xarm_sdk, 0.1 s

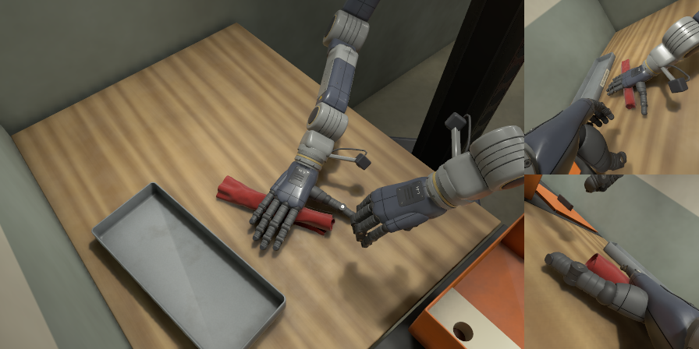R 653 75 779, 37 14 -92, 84 35 40, 96, tips 123 19 41, 27 143 97, 4 153 102, -17 145 97, -40 126 81. L 569 234 922, 0 0 -100, -78 63 0, 62, tips 15 -9 124, 21 -85 125, 4 -86 125, -12 -86 121, -28 -87 109. Base. Camera 927 405 1574, -32 -49 -81, -80 60 -5
right.set_servo_cartesian([652.6, 74.7, 778.7, 156.3, 0.6, 112.5])
right.set_gripper_position(850)
right.move_thumb(123.0, 19.3, 41.5)
right.move_index(27.2, 143.5, 96.7)
right.move_middle(4.4, 153.0, 101.8)
right.move_ring(-17.4, 144.9, 97.4)
right.move_little(-40.2, 126.0, 81.4)
left.set_servo_cartesian([568.8, 233.8, 922.4, 179.8, 0.1, -128.9])
left.set_gripper_position(545)
left.move_thumb(14.9, -9.0, 124.1)
left.move_index(20.9, -85.4, 125.3)
left.move_middle(3.7, -85.7, 125.2)
left.move_ring(-12.4, -85.5, 121.4)
left.move_little(-27.9, -87.4, 108.8)
base.move(0.0, 0.0, 0.0)

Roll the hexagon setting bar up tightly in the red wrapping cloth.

right.set_servo_cartesian([653.8, 74.3, 772.8, 156.8, -0.5, 112.1])
right.move_thumb(123.4, 19.2, 41.1)
right.move_index(26.4, 143.5, 97.2)
right.move_middle(4.4, 153.1, 101.7)
right.move_ring(-17.4, 144.3, 97.8)
right.move_little(-40.4, 124.2, 84.1)
left.set_servo_cartesian([569.4, 233.6, 922.1, 179.8, 0.1, -128.9])
left.move_thumb(15.1, -8.6, 124.1)
left.move_index(20.9, -84.8, 125.5)
left.move_middle(3.6, -85.5, 125.1)
left.move_ring(-12.4, -85.7, 121.4)
left.move_little(-27.8, -87.5, 108.7)
